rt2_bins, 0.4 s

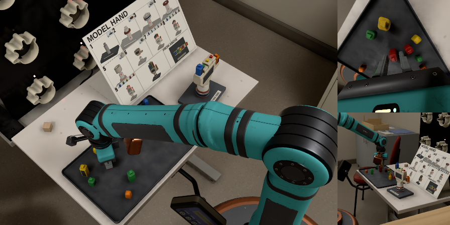R 588 -14 46, 0 0 -100, 71 -70 0, 30. Camera 155 405 1089, 26 -52 -81, -90 -44 -1

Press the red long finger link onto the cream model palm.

0 128 128 125 128 128 128 185
